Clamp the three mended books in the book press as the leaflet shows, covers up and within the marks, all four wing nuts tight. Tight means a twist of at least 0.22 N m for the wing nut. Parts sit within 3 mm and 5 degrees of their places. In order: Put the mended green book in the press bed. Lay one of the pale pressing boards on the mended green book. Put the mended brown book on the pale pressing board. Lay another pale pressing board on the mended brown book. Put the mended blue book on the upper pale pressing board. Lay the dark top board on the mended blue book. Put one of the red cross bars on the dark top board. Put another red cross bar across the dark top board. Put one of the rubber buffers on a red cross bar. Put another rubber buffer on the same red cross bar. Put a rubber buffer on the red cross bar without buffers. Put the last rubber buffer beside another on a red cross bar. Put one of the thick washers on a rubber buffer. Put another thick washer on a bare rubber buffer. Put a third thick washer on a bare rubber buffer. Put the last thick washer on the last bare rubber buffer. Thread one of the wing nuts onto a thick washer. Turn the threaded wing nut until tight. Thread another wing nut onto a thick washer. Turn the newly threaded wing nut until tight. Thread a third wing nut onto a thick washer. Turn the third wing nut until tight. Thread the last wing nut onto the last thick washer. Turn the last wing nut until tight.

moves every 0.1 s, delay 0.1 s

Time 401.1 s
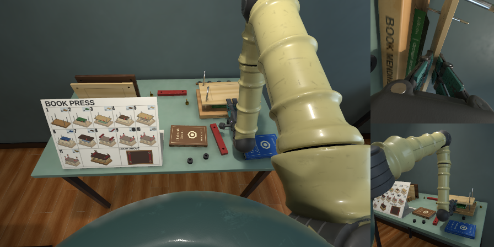C552 R556658408494502600500400502009e548540378 E486552

R500509500500500500500
R500507499
R500505499
hold
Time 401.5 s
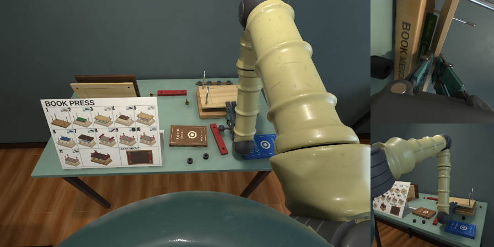C552 R556663408494503600500400503009e548544379 E486552

hold
hold
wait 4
R500500499
R500501498500500500518
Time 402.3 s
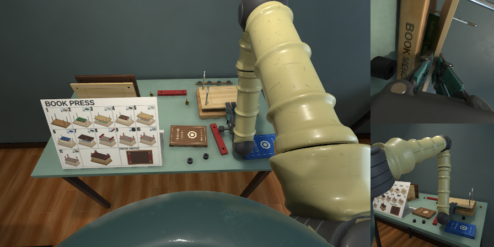C552 R556663408494503600500400503009e548545379 E486552

hold
hold
hold
hold
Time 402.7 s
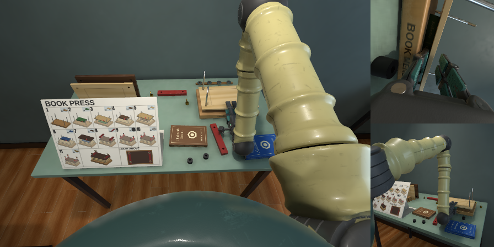C552 R556664408494503600500400503027e548546379 E486552

hold
hold
R499500495e504501501
R499500489
R500500483
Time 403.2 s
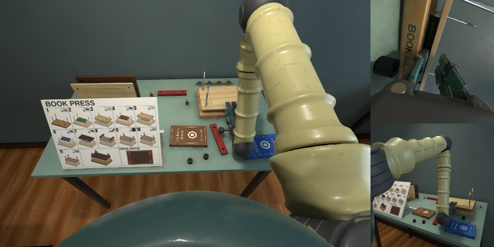C552 R556664406494503600500400503027e549546379 E486552

R500500481
R501498483
R501496486
R500497492
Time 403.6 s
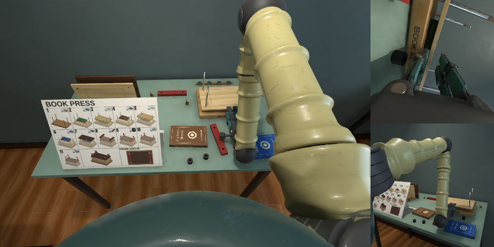C552 R557664399494503600500400503027e549549380 E486552

hold
hold
R500500500
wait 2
R500491499496499500506
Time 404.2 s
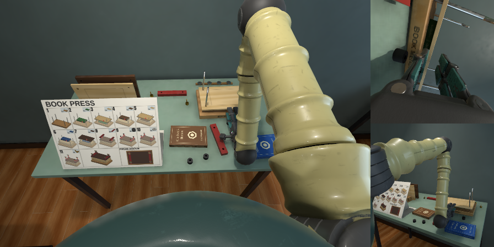C552 R557664397494503600500400503027e549549380 E486552

R500482498493498500515
R498476496489497500500e496452487
R495475495487496500505e495445482
R491479497486495501500
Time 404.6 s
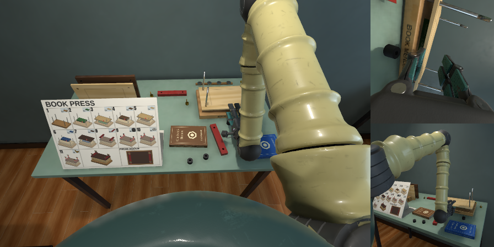C552 R557658397491513599500401513042e547536377 E486552

R488486497485494502505
R486488497485495502500
R485489496486495501505
R484490496486494502500
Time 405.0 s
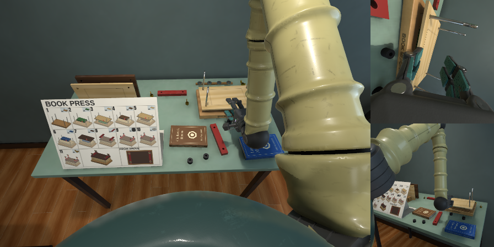C552 R552650395483534593500406534053e543514367 E486552

R485491495485494502505
R487490496485495502500
R487490497486495502505e503464475
R486492496486495501500e505467475
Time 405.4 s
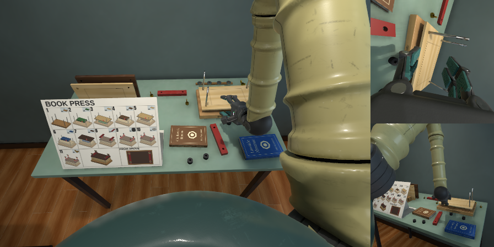C552 R545646393474552581499416554063e540498357 E486552

R485494495485496500507e503470475
R484497494485498500500e497475478
R482500493486500499507e492480481
R480503491486501497500e486484483
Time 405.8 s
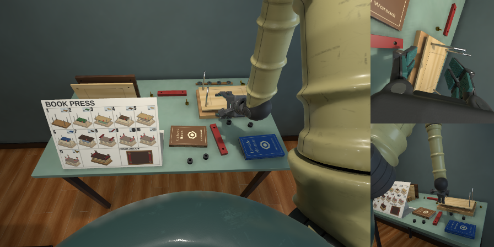C552 R539644391470568567497429570075e541485347 E486552

R479504489485503496507
R477504488485504496500
R476504488486504496507
R477506488486503495500
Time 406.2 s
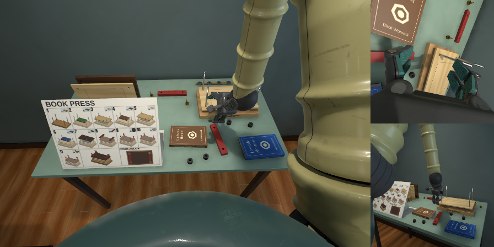C552 R530645387476582551497446584090e533479340 E486552

R478507488485503495507
R478506489486504496500
R478505489486504496507
R478506489486503496500
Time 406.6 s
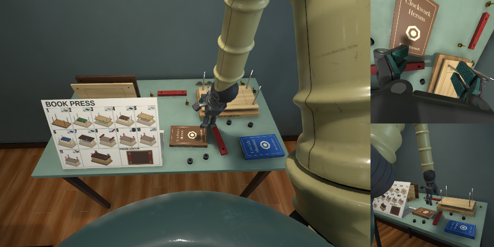C552 R520648381485593534499466594104e529477336 E486552

R478509489485503496500
R478516491485502495500
R479522494486501495500
R482527494486501495500
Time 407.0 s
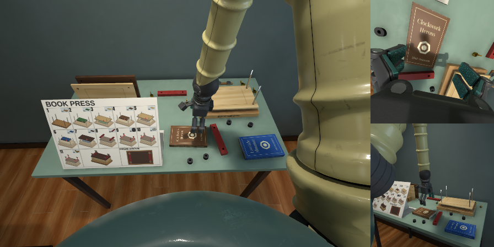C552 R510653377493599513502487599111e530480340 E486552

R486530494487501495500
R491532496492500497500
R495531497496500499500
R497523498
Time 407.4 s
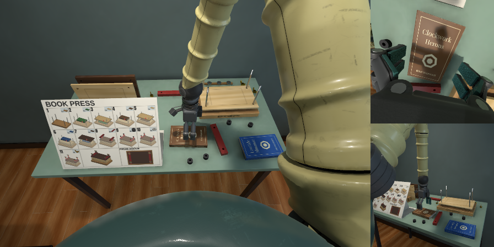C552 R504666374500600495502505600111e527493351 E486552

R499514499
R500506499
hold
hold
